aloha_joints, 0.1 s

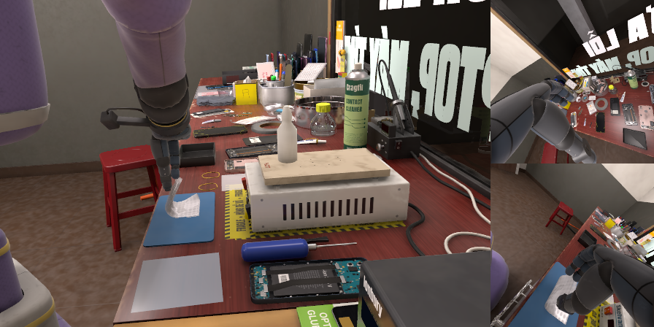R joints 22 65 -70 111 36 -23 15, 313 -262 71, -2 3 -100, 70 72 1, 34, tips 16 12 106, 26 61 107, 7 61 107. L joints 104 -4 -52 73 50 -115 59, 500 -28 636, 0 0 -100, -100 0 0, 83, tips 17 11 104, 26 -92 107, 7 -92 107. Torso joints 451. Camera -69 -799 315, 69 64 -34, 66 -75 -6
[1.815, -0.074, -0.910, 1.268, 0.874, -2.010, 1.027, 1.00, 0.017, 0.011, 0.104, 0.026, -0.092, 0.107, 0.007, -0.092, 0.107, 0.390, 1.134, -1.230, 1.932, 0.624, -0.395, 0.263, 0.41, 0.016, 0.012, 0.106, 0.026, 0.061, 0.107, 0.007, 0.061, 0.107, 0.451]

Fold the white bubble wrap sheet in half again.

[1.815, -0.074, -0.910, 1.268, 0.875, -2.010, 1.028, 1.00, 0.017, 0.011, 0.104, 0.026, -0.092, 0.107, 0.007, -0.092, 0.107, 0.397, 1.088, -1.262, 1.832, 0.641, -0.338, 0.214, 0.39, 0.017, 0.013, 0.106, 0.026, 0.057, 0.107, 0.007, 0.058, 0.107, 0.451]
